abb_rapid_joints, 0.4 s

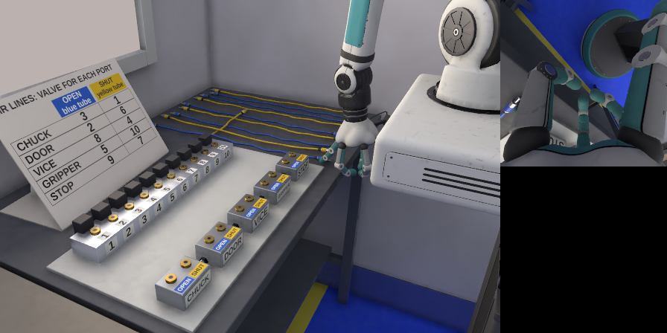R joints 45 47 126 -25 16 -110, 288 -265 877, -17 0 -99, -1 100 0, 21, tips 0 -19 132, 111 -36 131, 11 14 133, -11 14 133, -111 -36 131. Torso joints 840. Base. Camera 56 757 1442, 42 -77 -47, -88 -47 -1
MoveAbsJ [44.5,46.7,125.5,-25.3,16.1,-110.2], vmax, fine, tool0;
g_MoveTo 20.6;
Set_thumb [0.0,-18.6,132.5];
Set_index [111.4,-35.9,130.6];
Set_middle [10.9,14.5,132.8];
Set_ring [-10.9,14.4,132.8];
Set_little [-111.5,-35.6,130.6];
Set_torso [840.3];
Set_base [0.0,0.0,0.0];

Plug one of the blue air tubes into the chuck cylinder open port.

MoveAbsJ [43.3,44.3,120.3,-12.3,20.5,-120.0], vmax, fine, tool0;
g_MoveTo 20.9;
Set_thumb [0.0,-18.6,132.3];
Set_index [113.5,-36.6,128.5];
Set_middle [10.9,14.4,132.9];
Set_ring [-11.0,14.4,132.9];
Set_little [-113.9,-36.8,127.9];
Set_base [0.1,-0.1,0.0];
